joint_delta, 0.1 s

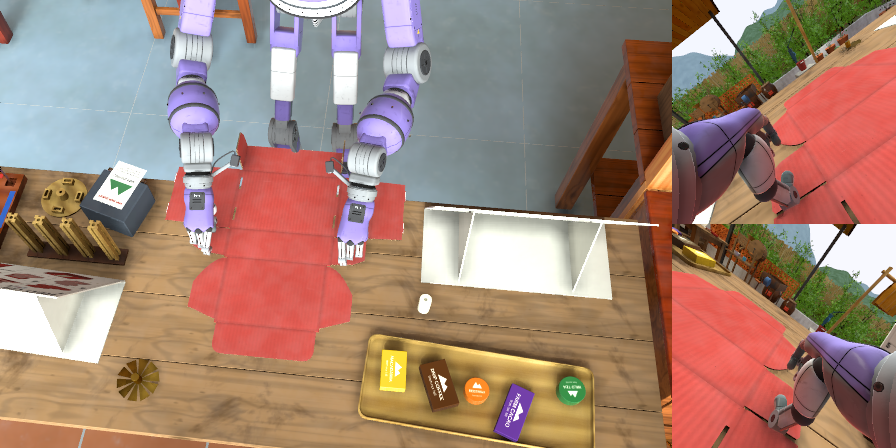R joints 51 14 -22 73 11 -46 15, 651 -159 799, 23 4 -97, 97 8 24, 27, tips 16 17 106, 16 76 107, 6 43 74, -10 40 66. L joints 52 15 -24 73 12 -46 16, 653 153 803, 23 -4 -97, -97 9 -23, 27, tips 16 -17 107, 16 -76 107, 6 -43 74, -10 -40 66. Torso joints 455. Base. Camera 1316 214 2142, -48 -6 -88, -10 100 -2

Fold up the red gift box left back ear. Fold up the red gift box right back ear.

R504501532494450455546501t500500500i500500500m500500500r500500500 L505505531491465460539499t500500500i500500500m500500500r500500501
